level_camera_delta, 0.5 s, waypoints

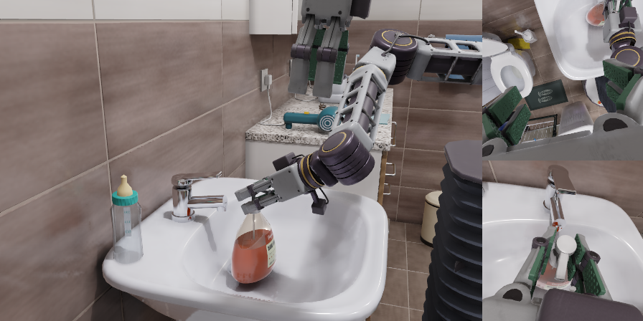R 23 348 848, -69 53 50, 58 0 81, 29. L 101 86 592, -9 100 3, 32 0 95, 112. Camera 1246, 0 30 95, 100 0 0

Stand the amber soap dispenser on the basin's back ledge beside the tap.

R526401572501488501489 L433613544522500562500
